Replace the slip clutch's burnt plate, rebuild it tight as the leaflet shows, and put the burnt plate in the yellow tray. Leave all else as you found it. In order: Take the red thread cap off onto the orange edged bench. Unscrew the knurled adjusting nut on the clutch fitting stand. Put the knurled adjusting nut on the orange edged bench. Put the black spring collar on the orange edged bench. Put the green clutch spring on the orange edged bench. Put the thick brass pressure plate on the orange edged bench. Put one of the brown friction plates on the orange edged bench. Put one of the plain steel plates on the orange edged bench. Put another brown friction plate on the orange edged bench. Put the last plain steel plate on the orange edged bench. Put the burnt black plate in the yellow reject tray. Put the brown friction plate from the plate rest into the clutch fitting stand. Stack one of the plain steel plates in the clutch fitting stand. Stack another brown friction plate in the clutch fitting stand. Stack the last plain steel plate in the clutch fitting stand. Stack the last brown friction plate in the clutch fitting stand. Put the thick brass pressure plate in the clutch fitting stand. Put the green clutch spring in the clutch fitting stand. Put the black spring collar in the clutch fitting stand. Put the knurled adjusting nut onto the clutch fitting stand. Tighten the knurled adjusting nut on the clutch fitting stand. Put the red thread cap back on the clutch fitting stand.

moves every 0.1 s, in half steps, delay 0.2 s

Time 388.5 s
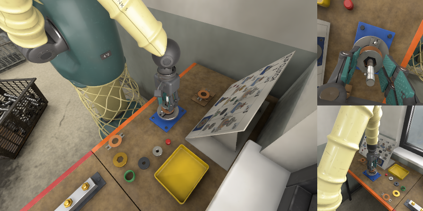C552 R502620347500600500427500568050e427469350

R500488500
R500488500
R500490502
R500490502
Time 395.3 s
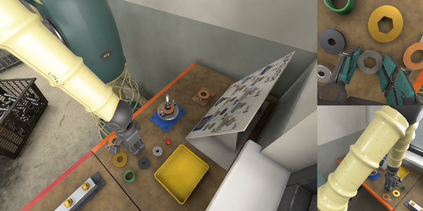C552 R466643309500600500427500568050e412478322

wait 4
R500500500500500500515
R500500500500500500513
hold
hold
hold
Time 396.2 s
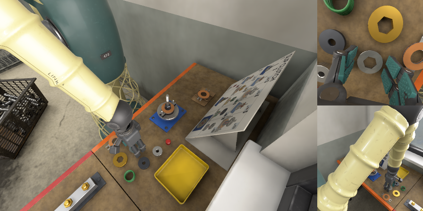C552 R466643309500600500427500568063e412478322

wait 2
R502498500
R502496500
R502494502
hold
R500500500
hold
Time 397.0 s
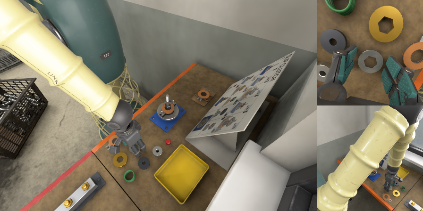C552 R466642309500600500427500568063e412478323

R500500500
R500494500
R500486500
R500474500
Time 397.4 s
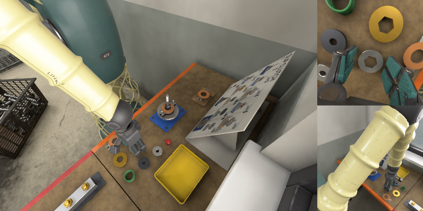C552 R466642309500600500427500568063e412478323

R500462500
R502452502
R504446506500500500504
R515444517
